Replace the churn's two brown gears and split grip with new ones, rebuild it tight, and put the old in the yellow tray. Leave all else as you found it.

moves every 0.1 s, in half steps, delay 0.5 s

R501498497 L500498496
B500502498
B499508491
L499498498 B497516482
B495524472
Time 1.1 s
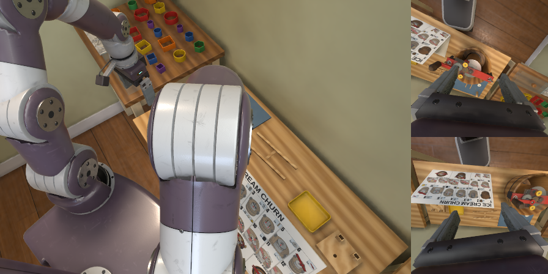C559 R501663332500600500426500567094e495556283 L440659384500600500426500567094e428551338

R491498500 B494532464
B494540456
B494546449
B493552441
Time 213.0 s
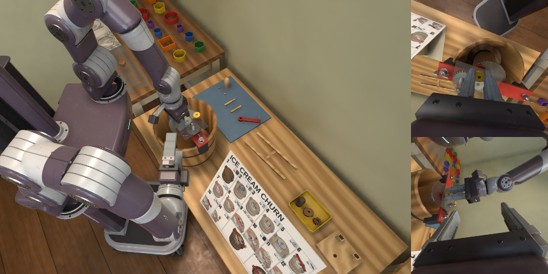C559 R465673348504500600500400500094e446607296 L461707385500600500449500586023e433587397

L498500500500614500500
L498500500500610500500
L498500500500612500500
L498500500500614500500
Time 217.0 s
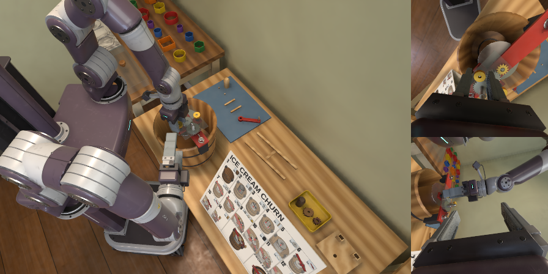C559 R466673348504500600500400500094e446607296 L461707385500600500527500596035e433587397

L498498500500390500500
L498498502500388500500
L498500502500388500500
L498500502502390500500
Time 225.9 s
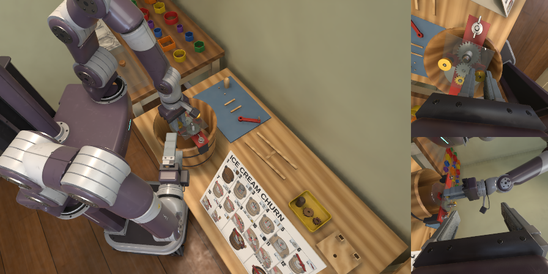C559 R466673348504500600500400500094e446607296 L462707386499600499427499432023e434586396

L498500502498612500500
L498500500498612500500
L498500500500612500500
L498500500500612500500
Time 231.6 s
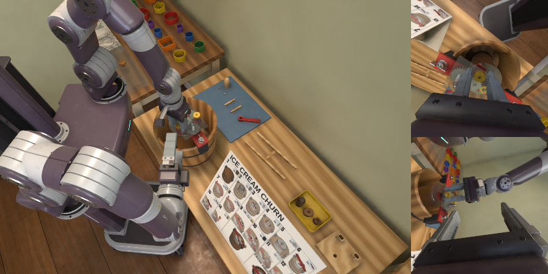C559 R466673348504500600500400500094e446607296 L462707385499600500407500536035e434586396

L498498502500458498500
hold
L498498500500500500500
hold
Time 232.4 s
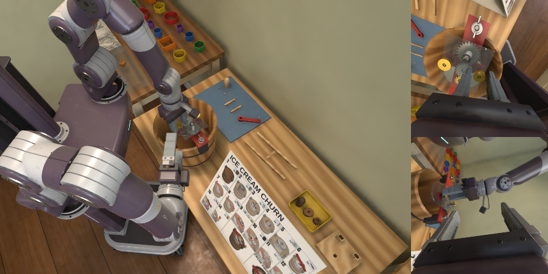C559 R466673348504500600500400500094e446607296 L462707386500600500427500432035e435586396

hold
L496498499500526500500
L496498501500570500500
L496500501500600500500
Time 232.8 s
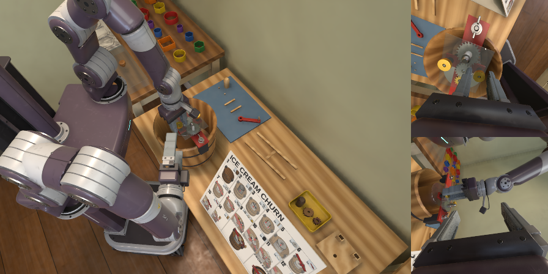C559 R466673348504500600500400500094e446607296 L462707386499600500427499432024e435587396

L496500501498610500500
L496500501498612500500
L496498501500612500500
L496498501500612500500
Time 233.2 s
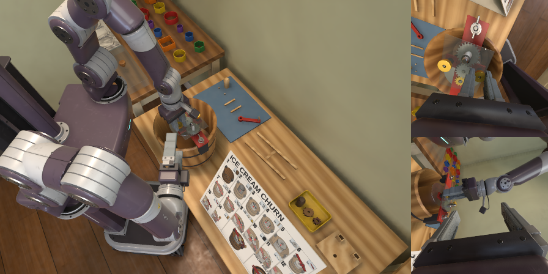C559 R466673349504500600500400500094e446607296 L462707386499600500418499443023e435587396

L496498501500610500500
L498498502500612500500
L498498502498612500500
L498500502498610500500
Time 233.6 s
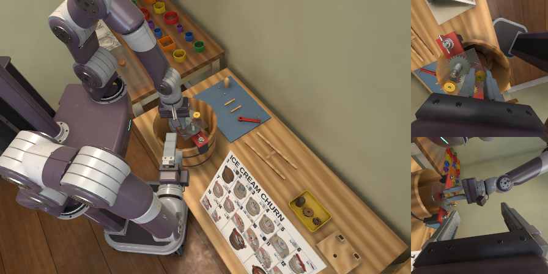C559 R466673348504500600500400500094e446607296 L462707385499600500402499521023e435587396

L498500500500610500500
L498500500500612500500
L498500500498610500500
L498500500500610500500
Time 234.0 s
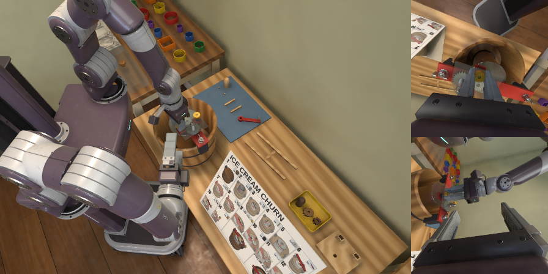C559 R465673348504500600500400500094e446607296 L461707385500600500450499587023e434587396

L498500500500610500500
L498500500500612500500
L498500498500612500500
L496500497500612500500
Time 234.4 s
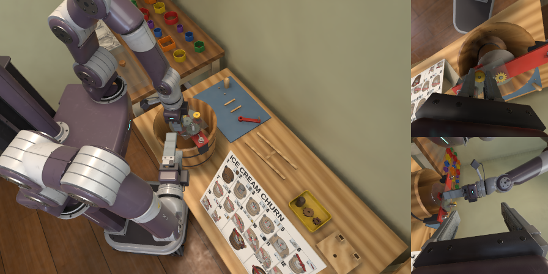C559 R465673349504500600500400500094e446607296 L461707386500600500531500595023e434587396

L496500497498610502500
L496500497498612502500
L496500499500612500500
L496500499500610500500
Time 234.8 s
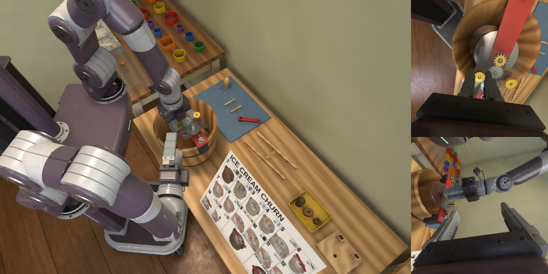C559 R466673349504500600500400500094e446607296 L461707386500600500591500541023e435587396

L496500499500610500500
L496500499500612500500
L494500499498610500500
L494500499498586500500
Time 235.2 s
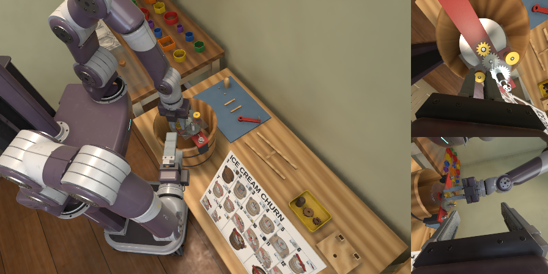C559 R466673349504500600500400500094e446607296 L462707386500600500591500459023e435587396

L494500499500542500500
hold
hold
hold
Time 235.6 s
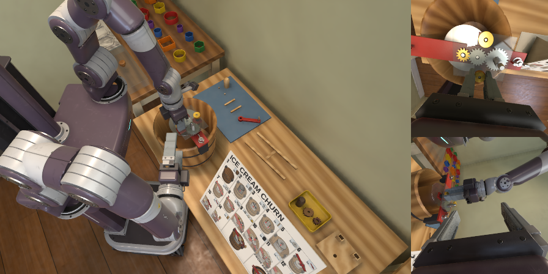C559 R466673349504500600500400500094e446607296 L462708386500600500532500405023e435587396

L494500499500498502515
L494500499500498502512
L496500499
hold
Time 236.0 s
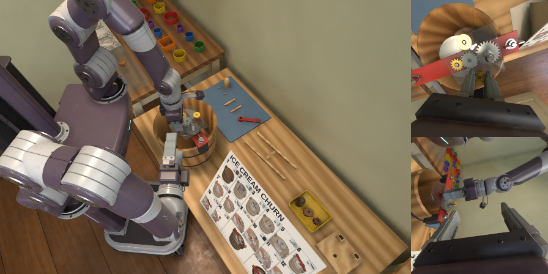C559 R466673349504500600500400500094e446607296 L462708386500600500503500400023e434587396

L500498500500476500500
L500498502500432498500
L498498502500400498500
L498498500500390500500
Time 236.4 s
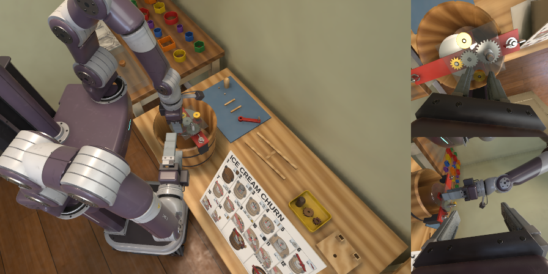C559 R465673348504500600500400500094e445607296 L461708386499600500503500400035e435587396

L498498500500388500500
L498498502500388500500
L498498502500388500500
L500500502502390500500
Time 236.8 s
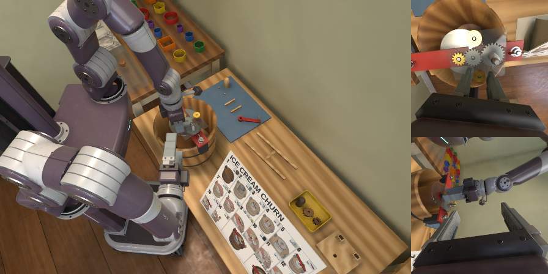C559 R466673348504500600500400500094e446607296 L461708386500600500545500411035e435587396

L498500502502390500500
L498498500500390500500
L498498500500388500500
L498500502500388500500
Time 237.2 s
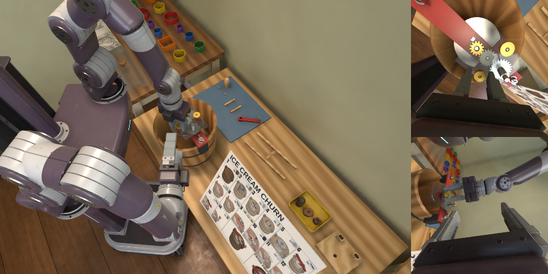C559 R466673348504500600500400500094e446607296 L461707386500600500597500474035e434587396

L498500502500388500500
L498498502500390500500
L498498500500390500500
L498500500500390500500
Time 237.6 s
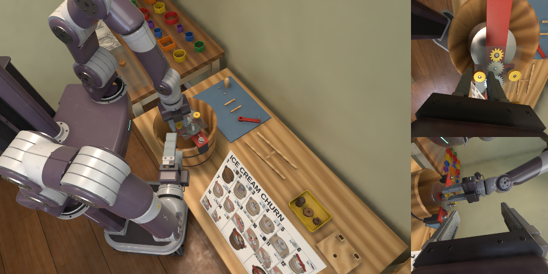C559 R466673348504500600500400500094e446607296 L461708386500600500584500554035e435587396

L498500500500390500500
L498498500500390500500
L496498499500390500500
L496498501500390500500
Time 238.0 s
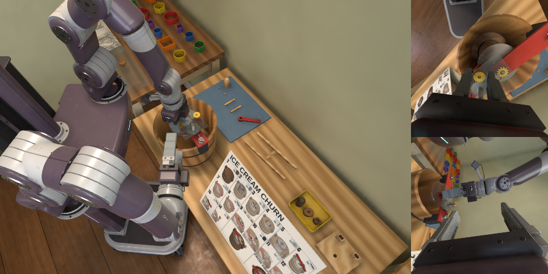C559 R466673348504500600500400500094e446607296 L462708386500600500516500599035e435587396

L498498502500388500500
L498498502500388500500
L498498502500390500500
L498498500502388500500
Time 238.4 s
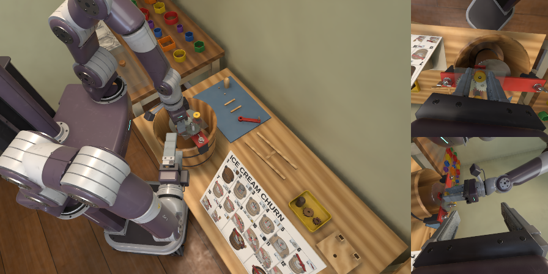C559 R466673348504500600500400500094e446607296 L462708385499600500438499578035e435587396

L498500500502390500500
L500500500500390498500
L498498502500412498500
L498498502500458500500
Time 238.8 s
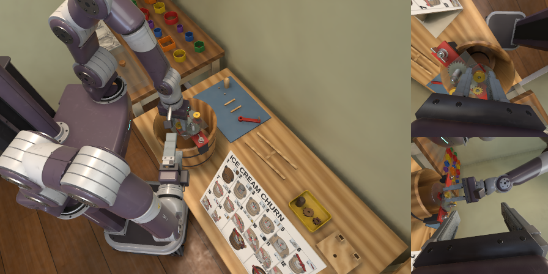C559 R466673348504500600500400500094e446607296 L462708385499600499400499506035e435587396

hold
hold
hold
L498498502500502500465
